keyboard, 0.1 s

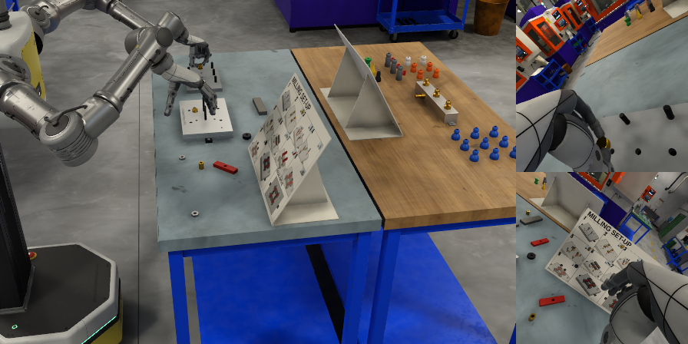R -188 774 1526, 0 100 0, 99 0 17, 104, tips 9 -10 133, 25 112 135, 7 113 135, -11 113 131. L -232 985 2334, 4 100 3, -77 5 -63, 6, tips 17 -34 122, 19 -66 123, 7 -47 74, -11 -44 67. Base. Camera 1035, 0 54 84, 100 0 0

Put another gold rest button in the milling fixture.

L> d1 r15 s19 x6 middle 0 0 -2 ring 0 -1 -2
